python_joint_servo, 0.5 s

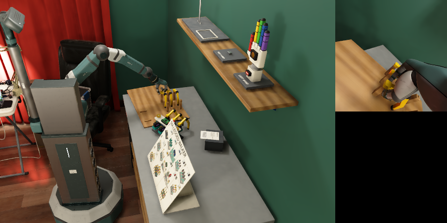R joints 69 43 87 11 5, 320 -621 101, 6 0 -100, 29 -96 2, 14, tips 15 26 124, 15 67 126, 6 43 74. Torso joints 602. Base. Camera -1552 -529 1258, 81 -6 -58, -7 -100 0
arm.servo_j([1.201, 0.753, 1.522, 0.200, 0.095])
arm.gripper.move(0.014)
arm.move_thumb(0.015, 0.026, 0.124)
arm.move_index(0.015, 0.067, 0.126)
arm.move_middle(0.006, 0.043, 0.074)
torso.move(0.602)
base.move(0.000, 0.000, 0.000)

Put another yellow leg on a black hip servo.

arm.gripper.move(0.000)
arm.move_thumb(0.016, 0.035, 0.123)
arm.move_index(0.017, 0.054, 0.123)
